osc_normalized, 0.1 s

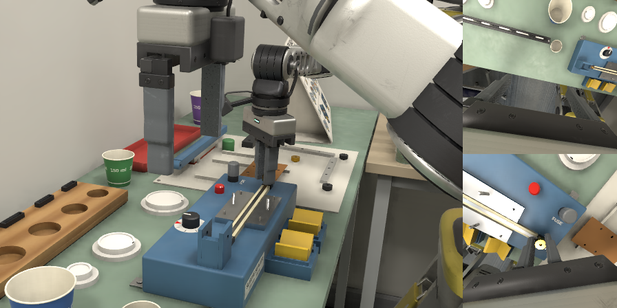R 340 -78 906, 0 0 -100, 70 -71 0, 21. L 302 394 1112, 0 0 -100, 0 -100 0, 110. Base. Camera 122 837 1261, 28 -90 -32, -95 -31 4

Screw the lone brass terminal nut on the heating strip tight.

[-0.001, -0.003, 0.000, 0.000, -0.001, 0.007, 0.35, 0.000, 0.000, 0.000, 0.000, 0.000, 0.000, -1.00, 0.000, 0.000, 0.000]
